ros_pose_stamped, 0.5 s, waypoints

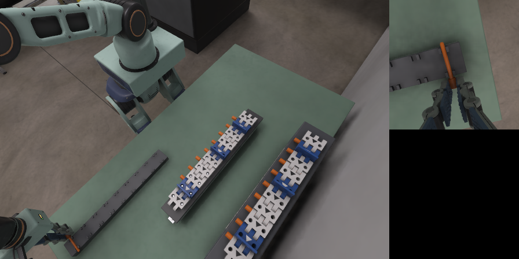R 256 -568 42, 0 0 -100, 1 -100 0, 10. Base. Camera 598 -273 708, -36 30 -88, 74 66 -8
pose: {position: {x: 0.2561, y: -0.5682, z: 0.0420}, orientation: {x: 1.000, y: 0.005, z: -0.001, w: 0.001}}
gripper: {position: 0.0103}
base: {forward: 0.0000, left: 0.0000, turn_left: 0.000}

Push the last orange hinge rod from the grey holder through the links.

pose: {position: {x: 0.2675, y: -0.5033, z: 0.0745}, orientation: {x: 1.000, y: 0.008, z: 0.000, w: 0.001}}
gripper: {position: 0.0004}
base: {forward: -0.0004, left: -0.0007, turn_left: 0.000}
